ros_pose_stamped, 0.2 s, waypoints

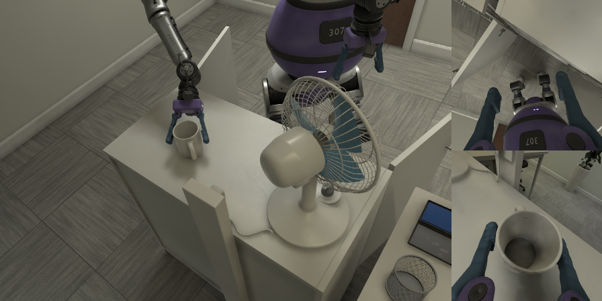R 476 -552 858, 83 -18 -53, -21 -98 0, 100. L 492 -62 1018, 0 0 -100, 0 -100 0, 100. Camera 1214 -428 1617, -66 -1 -75, 12 98 -13
right_pose: {position: {x: 0.4764, y: -0.5524, z: 0.8584}, orientation: {x: 0.870, y: -0.095, z: 0.481, w: 0.051}}
right_gripper: {position: 0.1000}
left_pose: {position: {x: 0.4921, y: -0.0625, z: 1.0175}, orientation: {x: 1.000, y: 0.001, z: 0.000, w: 0.000}}
left_gripper: {position: 0.1000}

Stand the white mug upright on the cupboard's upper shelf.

right_pose: {position: {x: 0.4765, y: -0.5523, z: 0.8586}, orientation: {x: 0.870, y: -0.095, z: 0.481, w: 0.051}}
right_gripper: {position: 0.0620}
left_pose: {position: {x: 0.4921, y: -0.0626, z: 1.0174}, orientation: {x: 1.000, y: 0.001, z: 0.000, w: 0.000}}
